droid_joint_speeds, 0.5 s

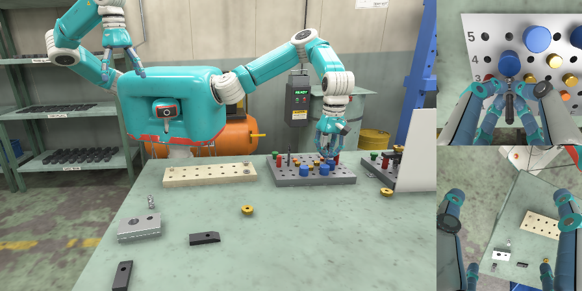R joints 121 21 -53 73 113 -115 -1, 352 40 322, 0 0 -100, 0 100 0, 126, tips 0 -73 123, 72 0 123, 0 72 123, -72 0 123. L joints 67 137 -90 110 -66 70 -41, 189 640 65, -3 -2 -100, 92 -40 -2, 10, tips 0 12 123, 11 0 123, 0 -11 123, -12 0 123. Torso joints 358. Base. Camera 1003 600 395, -87 -35 -36, -36 93 -4

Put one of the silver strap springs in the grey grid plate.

[0.00, 0.00, 0.00, 0.00, 0.00, 0.00, 0.00, 0.00, 0.000, 0.000, 0.000, 0.000, 0.000, 0.000, 0.000, 0.000, 0.000, 0.000, 0.000, 0.000, -0.01, -0.01, -0.02, 0.00, -0.01, -0.03, 0.00, 1.00, 0.000, 0.000, 0.000, 0.000, 0.002, 0.000, 0.000, 0.000, 0.000, -0.001, 0.002, 0.002, 0.000, 0.000, 0.000, 0.000]
